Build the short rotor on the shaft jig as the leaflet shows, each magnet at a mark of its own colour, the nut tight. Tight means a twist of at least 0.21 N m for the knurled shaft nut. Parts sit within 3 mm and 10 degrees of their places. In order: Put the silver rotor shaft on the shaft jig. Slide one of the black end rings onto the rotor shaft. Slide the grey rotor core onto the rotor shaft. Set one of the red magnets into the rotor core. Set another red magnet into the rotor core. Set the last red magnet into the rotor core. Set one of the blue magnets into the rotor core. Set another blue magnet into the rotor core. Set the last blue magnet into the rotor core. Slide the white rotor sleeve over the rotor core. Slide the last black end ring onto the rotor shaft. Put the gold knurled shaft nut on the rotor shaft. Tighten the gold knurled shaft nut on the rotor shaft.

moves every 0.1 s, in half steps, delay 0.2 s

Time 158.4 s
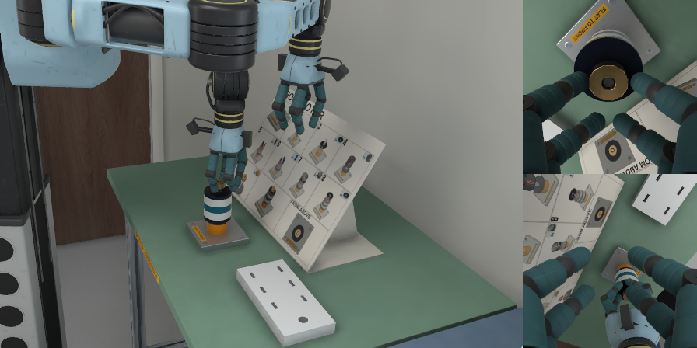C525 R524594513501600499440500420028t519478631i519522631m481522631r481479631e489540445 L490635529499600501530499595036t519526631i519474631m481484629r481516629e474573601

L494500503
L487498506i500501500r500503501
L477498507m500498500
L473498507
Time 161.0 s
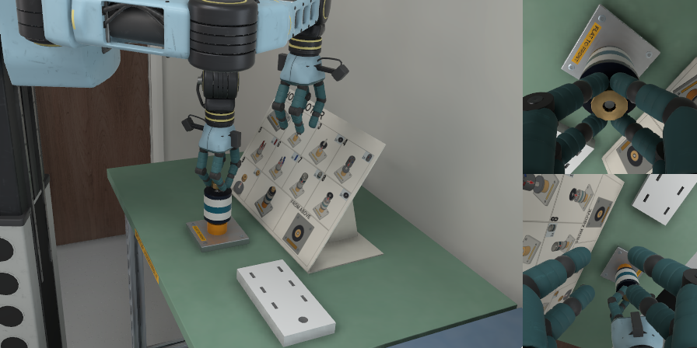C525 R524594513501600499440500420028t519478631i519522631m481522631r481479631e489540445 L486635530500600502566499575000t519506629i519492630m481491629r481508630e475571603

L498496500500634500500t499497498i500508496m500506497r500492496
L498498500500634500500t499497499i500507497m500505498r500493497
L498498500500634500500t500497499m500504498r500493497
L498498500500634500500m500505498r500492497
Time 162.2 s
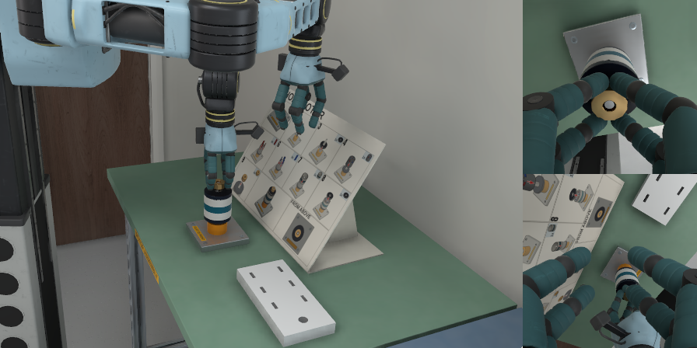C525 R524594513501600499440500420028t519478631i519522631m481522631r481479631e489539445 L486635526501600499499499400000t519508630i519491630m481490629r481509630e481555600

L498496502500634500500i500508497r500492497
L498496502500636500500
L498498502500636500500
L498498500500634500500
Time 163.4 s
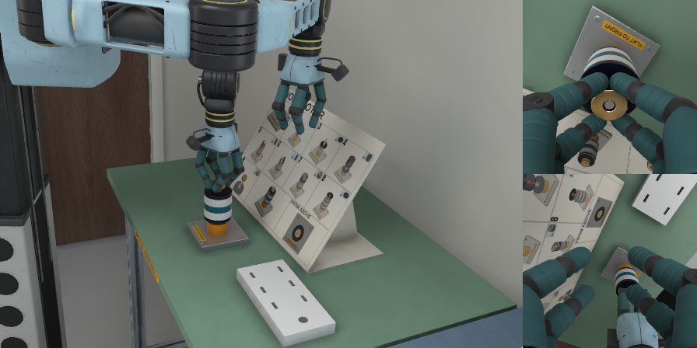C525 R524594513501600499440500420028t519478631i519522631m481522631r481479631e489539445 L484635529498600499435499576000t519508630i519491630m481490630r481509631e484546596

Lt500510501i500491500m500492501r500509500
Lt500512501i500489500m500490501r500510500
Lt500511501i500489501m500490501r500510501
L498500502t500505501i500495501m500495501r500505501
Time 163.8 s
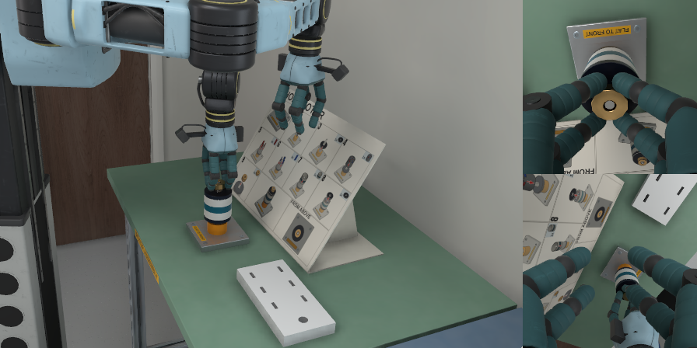C525 R524594513501600499440500420028t519478631i519522631m481522631r481479631e489539445 L485635530498600500470499595011t519514630i519487630m481486630r481513630e484545596

Lt500501500
hold
hold
L498498500500456500500
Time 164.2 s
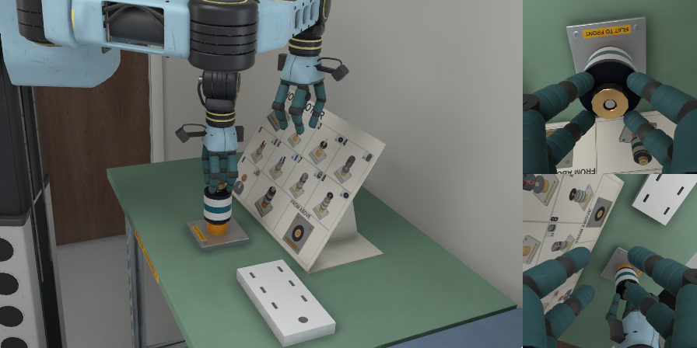C525 R524594513501600499440500420028t519478631i519522631m481522631r481479631e489539445 L485635530498600500470499595025t519521631i519480631m481479631r481520631e484545596

L498498500500412500500e500502500
L498498500500378500500
L498498500500368500500
L496500502500366500500
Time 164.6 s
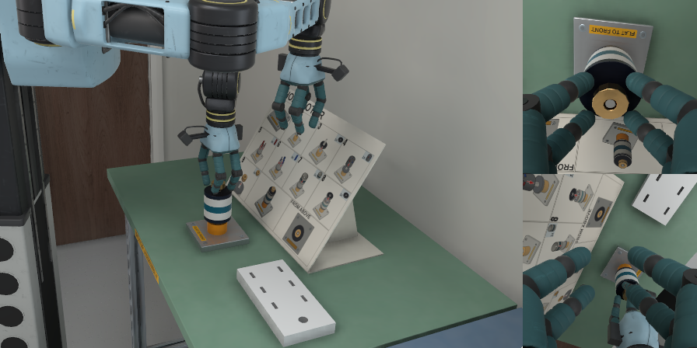C525 R524594513501600499440500420028t519478631i519522631m481522631r481479631e489540445 L484635529498600500434499575024t519520631i519480631m481479631r481520631e484545596

L496500502500366500500
L496500502500368500500
L498498500500368500500
L498500500500366500500
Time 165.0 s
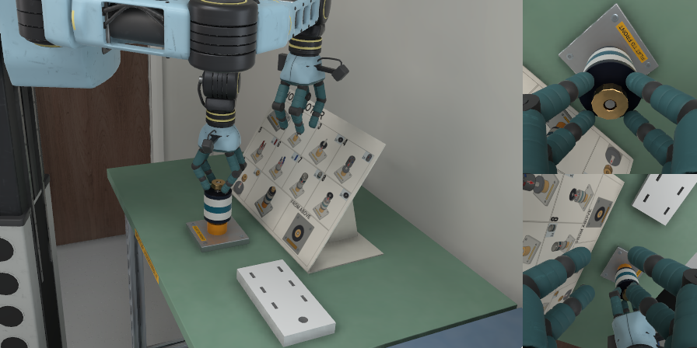C525 R524594513501600499440500420028t519478631i519522631m481522631r481479631e489540445 L484635528499600498400499505024t519520631i519480631m481479631r481520631e483548597

L496500502502366500500
L498500500502366498500
L498500500502368498500
L498498500500368498500
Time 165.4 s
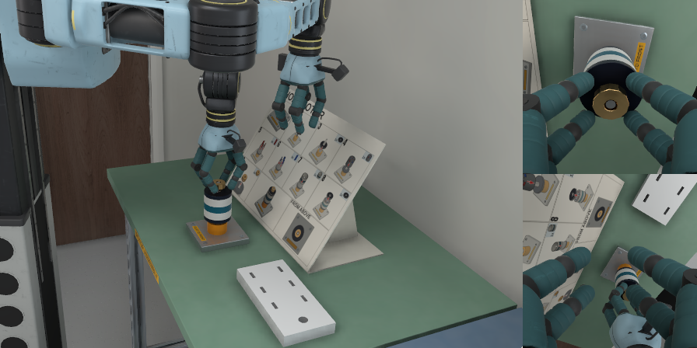C525 R524594513501600499440500420028t519478631i519522631m481522631r481479631e489540445 L484635527500600499427499432024t519520631i519480631m481479631r481520631e482551599

L498498502500368500500
L498498500500366500500
L498500500500366500500
L496500500500366500500
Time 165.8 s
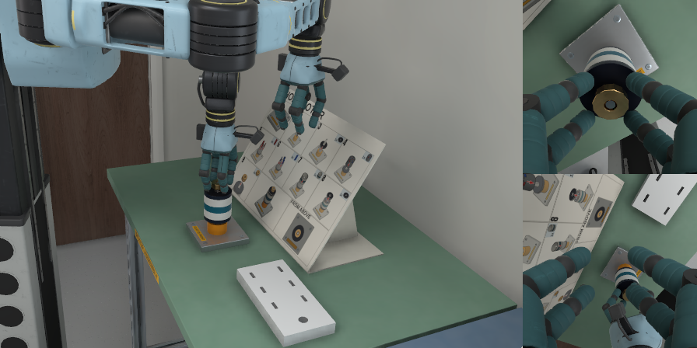C525 R524594513501600499440500420028t519478631i519522631m481522631r481479631e489540445 L486635527501600499498499400024t519520631i519480631m481479631r481520631e481556600

L496500500500368500500
L496500500500368500500
L498500500502368500500
L498500500502366500500
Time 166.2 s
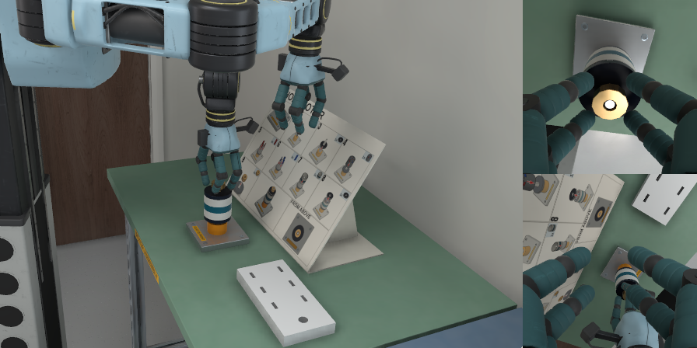C525 R524594513501600499440500420028t519478631i519522631m481522631r481479631e489540445 L487635527501600500571499429024t519520631i519480631m481479631r481520631e480560602

L498500500502366500500
L498500500500366498500
L498500500500368498500
L498500502500368500500e486526504
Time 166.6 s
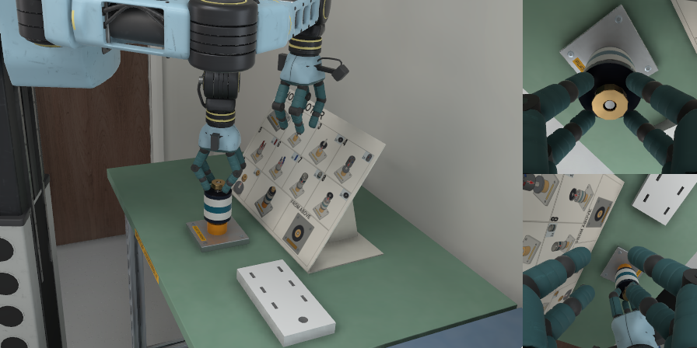C525 R524594513501600499440500420028t519478631i519522631m481522631r481479631e489540445 L487635528500600502600500502024t519520631i519480631m481479631r481520631e477566603

L498500502500368500500
L498500502500366500500
L498500500500374500500
L498500500500412500500
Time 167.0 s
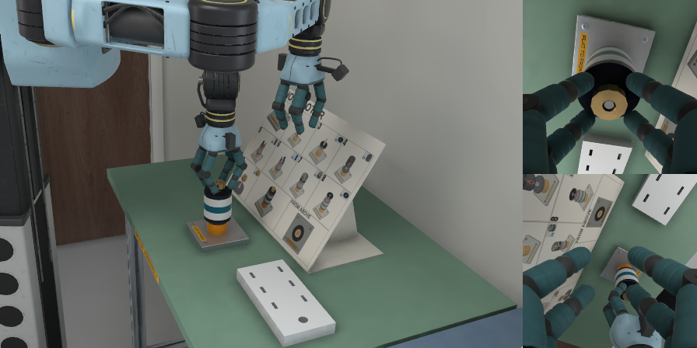C525 R524594513501600499440500420028t519478631i519522631m481522631r481479631e489540445 L487635530499600502568499573024t519520631i519480631m481479631r481520631e475571603

L498500500500454500500
L498498500
Lt500495500i500505500m500506500r500494500
hold
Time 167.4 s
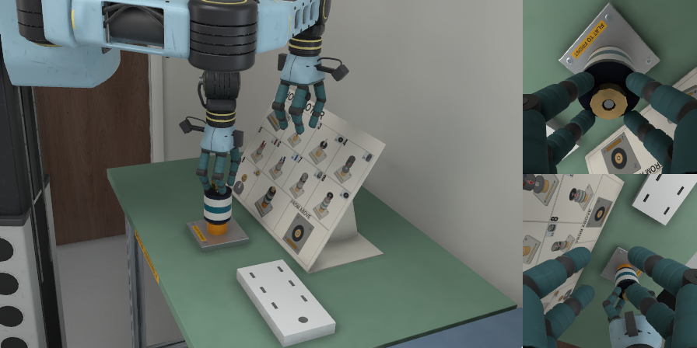C525 R524594513501600499440500420028t519478631i519522631m481522631r481479631e489540445 L486635530498600501535499594024t519520631i519480631m481479631r481520631e473574603

Li500505500m500506500r500494500
Lt500495500i500506500m500506500r500494500
Lt500495500i500505500m500506500r500495500
Lt500495500i500505500
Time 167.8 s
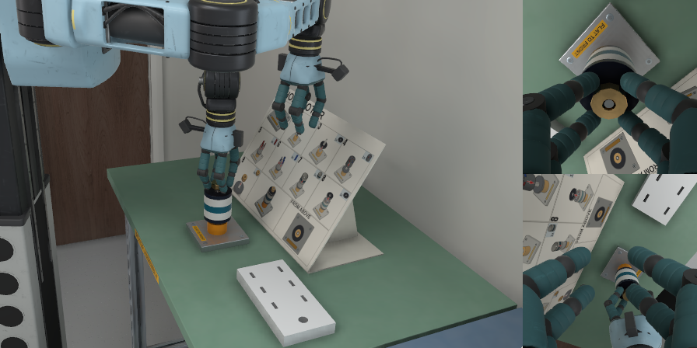C525 R524594513501600499440500420028t519478631i519522631m481522631r481479631e489540445 L486635530498600501535499594013t519515631i519485631m481486631r481514631e473574603

Lt500498499i500505498m500505498r500495498
Lt500494497i500512495m500512495r500488495
L498500500500508500500t500491495i500517491m500517491r500483491
L498500500500546500500i500515493m500514493r500486493
L498498500500590500500t499491497i500515493m500513494r500487494
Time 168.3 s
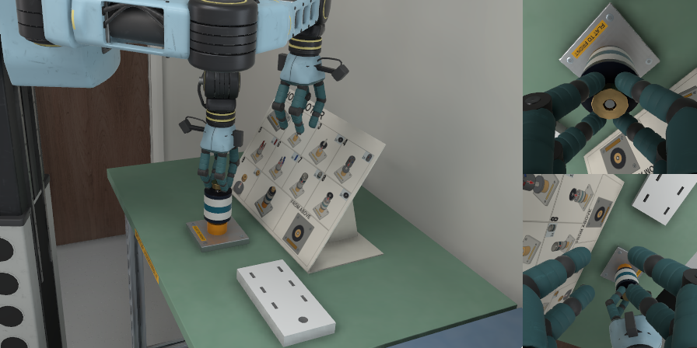C525 R524594513501600499440500420028t519478631i519522631m481522631r481479631e489540445 L486635530498600501535499594005t519511630i519489631m481492630r481508630e473574603

L498496502500624500500t499491497i500517492m500514493r500485493
L498496502500636498500t499491496i500518491m500514492r500484492
L498496502500638500500t499492496i500517492m500513493r500486493
L498496500500638500500t499494497i500514493m500511494r500488494e518464496
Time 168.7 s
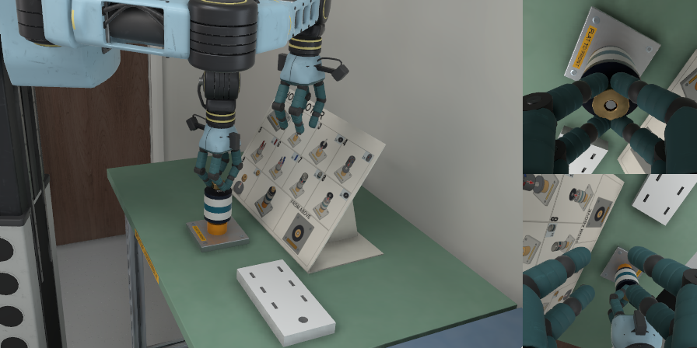C525 R524594513501600499440500420028t519478631i519522631m481522631r481479631e489540445 L487636529499600502578500563000t519507629i519491630m481495629r481506629e475569603

L498496500500638500500t499495498i500513494m500509495r500490495
L498496500498638500500t499496498i500512495m500508496r500491496
L498496502498638500500i500511495
L498496502500638500500t499496499i500511496m500507497r500492497
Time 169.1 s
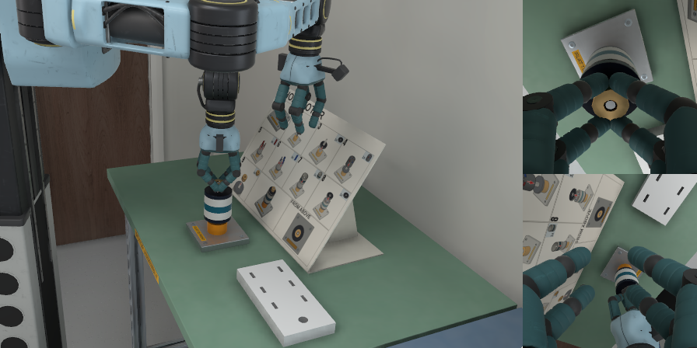C525 R524594513501600499440500420028t519478631i519522631m481522631r481479631e489540445 L487636528501600502599500485000t519507629i519491630m481495629r481505629e478564602

L498498502500638498500
L498498500500638498500i500510496m500507497r500492496
L500496500498638500500m500506498r500493497
L500496500500638500500t499497499i500508497m500504499r500495498
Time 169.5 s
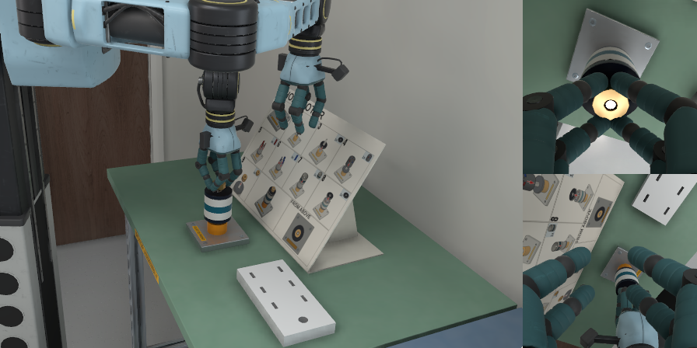C525 R524594513501600499440500420028t519478631i519522631m481522631r481479631e489540445 L486636527502600500556499417001t519508630i519491631m481495629r481506630e480559601

L498496500500638500500t499498500i500506498m500502499r500497499e511468489
L498496500500640500500t499499500i500505498m500501499r500498499
L498496500500640500500t499499500i500504499m500501500
L498496500500638500500t499500500r500499500
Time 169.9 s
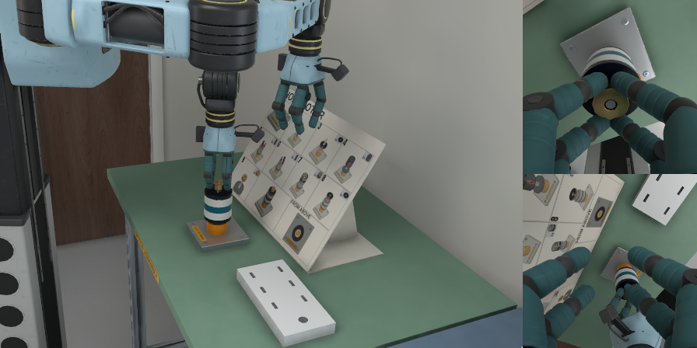C525 R524594513501600499440500420028t519478631i519522631m481522631r481479631e489540445 L485636526501600499476499403002t519509631i519490631m481494630r481507630e482554599

L498496502500638500500i500503499m500500501
L496498500500638500500i500503499r500499500
L496498500500638500500t499500500i500502499m500499500r500499500
L496498500500638500500
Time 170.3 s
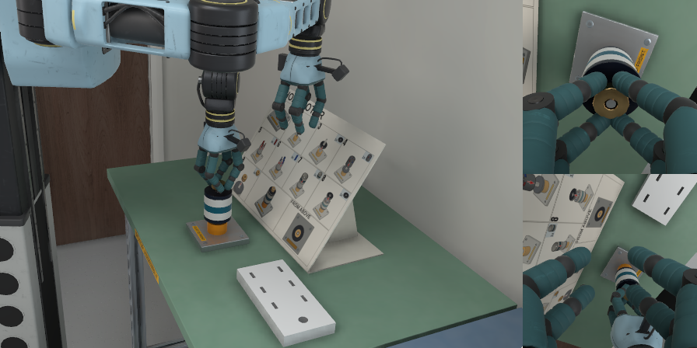C525 R524594513501600499440500420028t519478631i519522631m481522631r481479631e489540445 L484635527500600498412499452004t519510631i519490632m481494631r481508631e483550598

L498498500500638502500
L498498500500638502500r500500499
L498498500500638500500
L498498502500640500500
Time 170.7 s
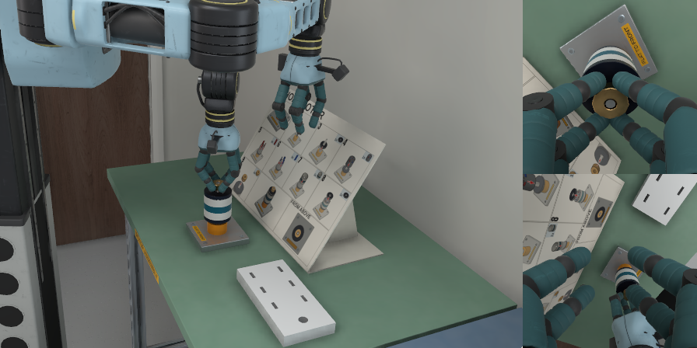C525 R524594513501600499440500420028t519478631i519522631m481522631r481479631e489540445 L484635529499600499406499533004t519510631i519489632m481493631r481507631e484547597

L496500502500640500500i500502499
L498498500500632500500m500499500
L498500502500592500500t499503500i500499499m500496500r500503500
L498500502500548500500t499507500i500494500m500491501r500508501
